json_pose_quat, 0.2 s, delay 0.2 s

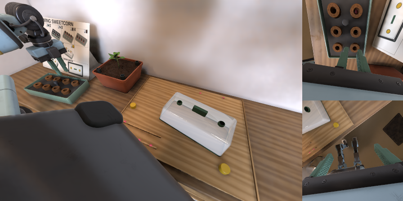R 339 -136 271, 0 0 -100, 0 -100 0, 110. L 208 678 124, -1 3 -100, 95 32 0, 23. Base. Head 46 48. Camera 193 57 412, 47 48 -74, 72 -70 0
{"right": {"position": [0.339, -0.136, 0.271], "rotation": [0.000, 1.000, 0.000, 0.000], "gripper": 0.110}, "left": {"position": [0.208, 0.678, 0.124], "rotation": [0.013, -0.584, -0.812, -0.010], "gripper": 0.023}, "base": [0.000, 0.000, 0.000], "head": [0.798, 0.831]}

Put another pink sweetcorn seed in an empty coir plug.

{"right": {"position": [0.339, -0.137, 0.271]}, "left": {"position": [0.245, 0.595, 0.128], "rotation": [0.017, -0.664, -0.748, -0.018], "gripper": 0.020}}
